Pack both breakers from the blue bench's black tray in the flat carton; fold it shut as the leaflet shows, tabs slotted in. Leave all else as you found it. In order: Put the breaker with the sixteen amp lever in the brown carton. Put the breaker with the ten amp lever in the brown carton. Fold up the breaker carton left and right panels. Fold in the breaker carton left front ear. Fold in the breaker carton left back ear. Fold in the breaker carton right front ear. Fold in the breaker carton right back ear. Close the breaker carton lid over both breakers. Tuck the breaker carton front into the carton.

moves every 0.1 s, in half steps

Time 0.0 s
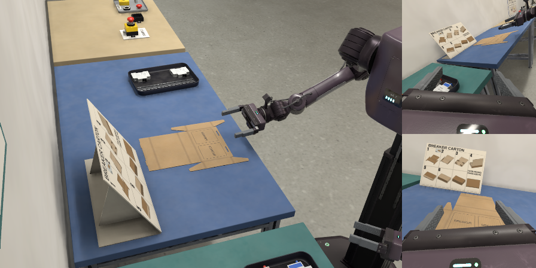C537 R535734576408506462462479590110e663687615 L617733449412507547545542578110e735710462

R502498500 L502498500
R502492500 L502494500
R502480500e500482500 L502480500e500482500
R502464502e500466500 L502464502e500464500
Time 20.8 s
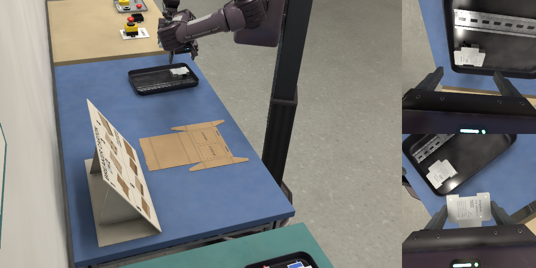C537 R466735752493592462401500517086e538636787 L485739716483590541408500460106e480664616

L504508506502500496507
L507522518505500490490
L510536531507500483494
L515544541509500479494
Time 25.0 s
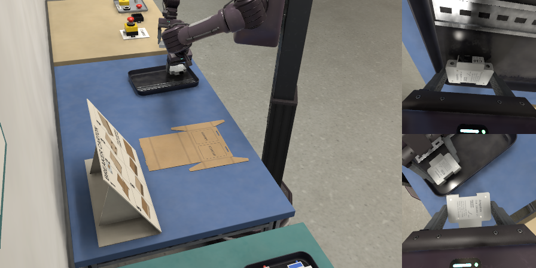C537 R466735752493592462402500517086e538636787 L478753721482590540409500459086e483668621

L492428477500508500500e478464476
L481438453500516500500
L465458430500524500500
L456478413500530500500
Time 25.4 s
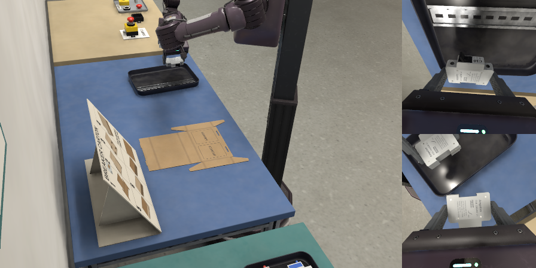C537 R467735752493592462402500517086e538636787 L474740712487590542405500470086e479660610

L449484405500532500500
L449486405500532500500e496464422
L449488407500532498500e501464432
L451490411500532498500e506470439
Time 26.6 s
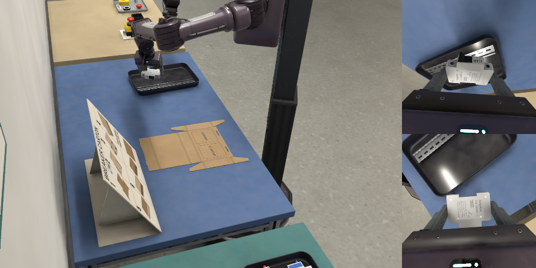C537 R466735752493592462402500517086e538636787 L453736674507590543401501515086e480647581

hold
hold
B495504507
B486511518
B476518531
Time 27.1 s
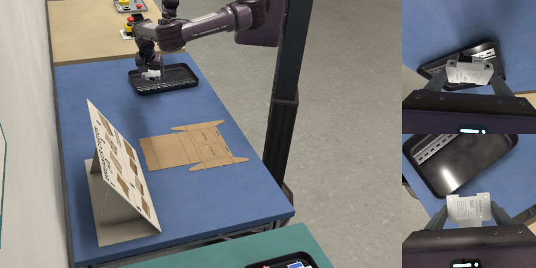C537 R466736748495592462401500515086e537636784 L454736669507590543401501513086e484647576

B467524543
B459530552
B454534559
B450535564
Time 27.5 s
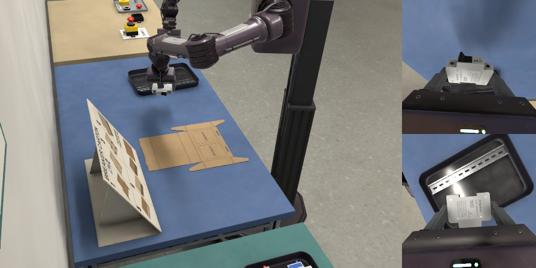C537 R470734714500592462400500499086e534636762 L470735634499590544400500498086e514647548

B448536567
B449536566
B452534562
B456531557
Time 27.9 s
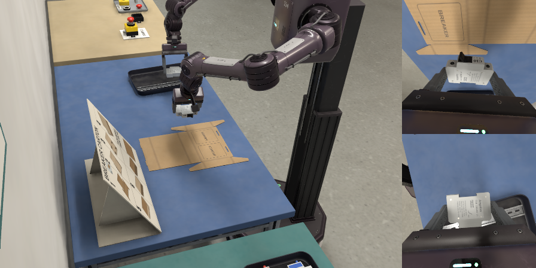C537 R481734673508592463402500479086e535636733 L498735595491590543403500478086e557647520

B462527549
B470522539
B480515527
B490508515
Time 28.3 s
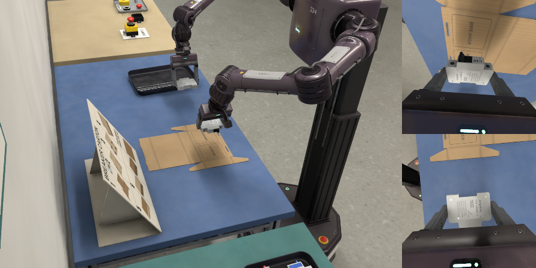C537 R493734649512593464405500467086e538636715 L519735574485589542406500466086e587648507

hold
hold
hold
hold
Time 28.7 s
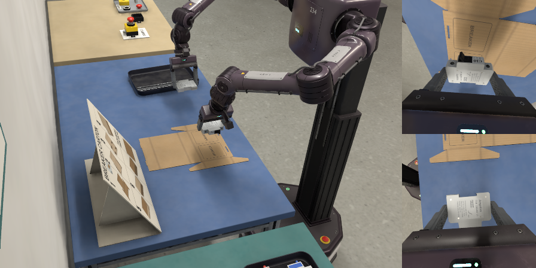C537 R492735648513592464406500467086e538636714 L518736574485590541406501465086e588648506

hold
hold
hold
hold
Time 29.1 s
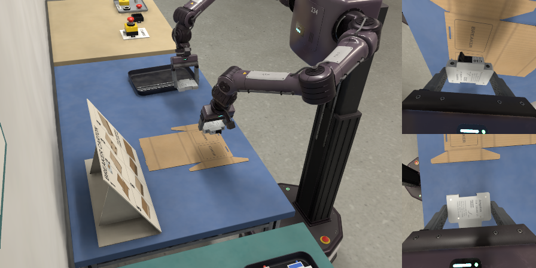C537 R493734648512592464406500467086e538636714 L519735573485590541406500465086e589647506

hold
hold
L504514498
L504534496500502500500
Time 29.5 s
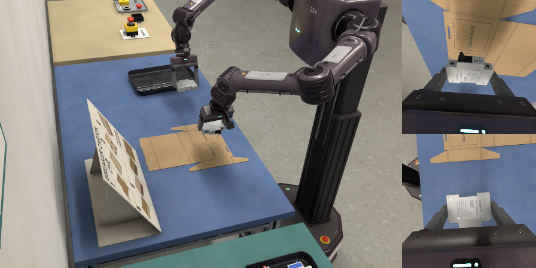C537 R493735648513592464406500467086e538636714 L519737573485590541406501465086e588648506

L504550496
L502558496500502502500
L500562496500504502500
L500558496
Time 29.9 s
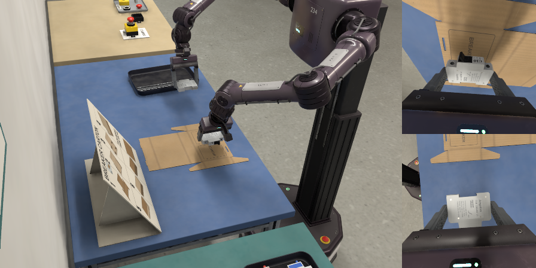C537 R493735648513592464406500467086e538636714 L519750573486590542405500467086e587654509

L502546498
L502532498
L502522498
L504516498500502500517
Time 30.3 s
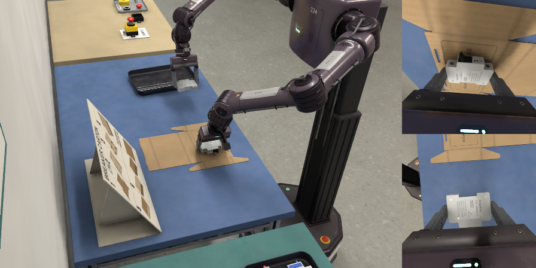C537 R493735648513592464406500467086e538636714 L518758572486590542405500468086e586658512

hold
hold
L502498500
hold
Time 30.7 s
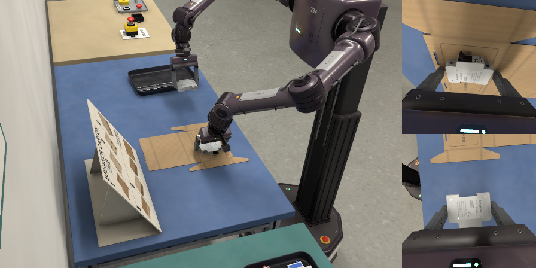C537 R493735648513592464406500467086e538636714 L518759572486590542405500469103e586659512

hold
hold
hold
R509500483 L504482498
R514502467 L504462496e499476490
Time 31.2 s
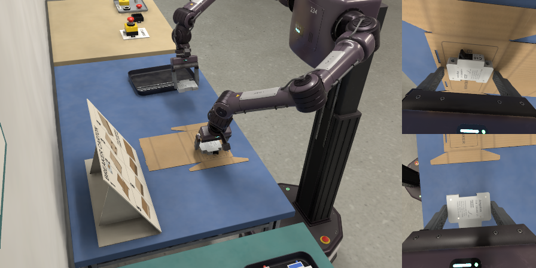C537 R494735646513592464406500467086e538636714 L518757572486590542405500469103e586658512

R522506444 L505442490496504502500
R528512424 L511432483492512501479
R533520407500502500500 L518444469486526499500
R537522397 L523464458480538501460
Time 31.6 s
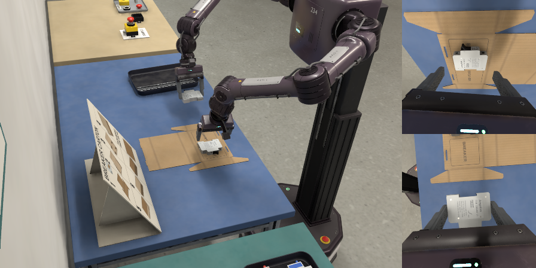C537 R500739628513592464405500467086e533639707 L521745567491593536402498482095e586649508

R534522395500502502500 L525482452478544502500
R532520395 L522490448476546502460
R532518395500502500500 L522492448474548504472
R533518397 L522492450474548506468
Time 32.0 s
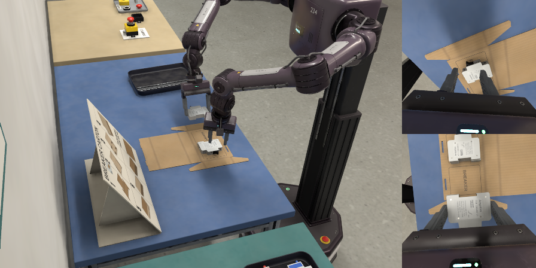C537 R507744605512593464405501469086e527644692 L525742556499598520402495519039e584641509

R533518403e480520419 L520492448477546508500e494466506
R532518415e486518425 L518492451479546510477e500468502
R524512438 L516492451479546514500e508468493
R517506463498502500500 L516492451479546516487e515476487
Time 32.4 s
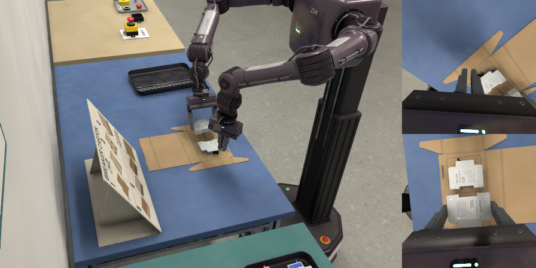C537 R513748589512593464405500469086e524648678 L528741545495600504415493553001e585633507

R511502483 L516488451481546517500e526478478
L517488453483546517500e532484474
L515488455483546519500e548494464
L513488455486546521500e555500462
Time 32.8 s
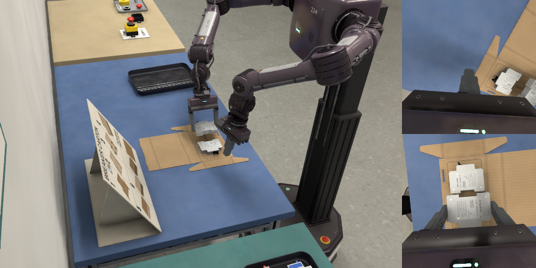C537 R514748587512592464405500469086e524649676 L531738534481598495441492580000e594630501

L513488457488546521500e561506461
L511488461489542519500e569514463
L510494471493532515500
L505496482495520510500
